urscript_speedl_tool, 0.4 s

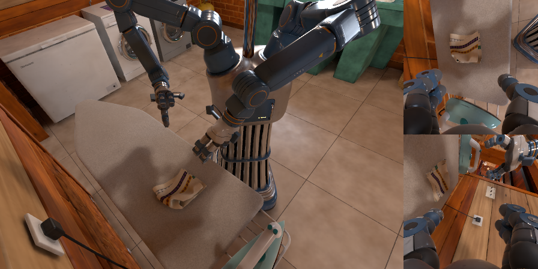R -186 522 612, 23 15 -96, 25 -96 -9, 85, tips 0 -55 116, 15 53 117, -15 53 118. L -14 509 414, -46 88 -9, 64 41 65, 84, tips 0 54 116, 15 -53 118, -15 -53 117. Camera 1586, -7 73 68, 100 10 0

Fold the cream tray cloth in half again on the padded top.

halt
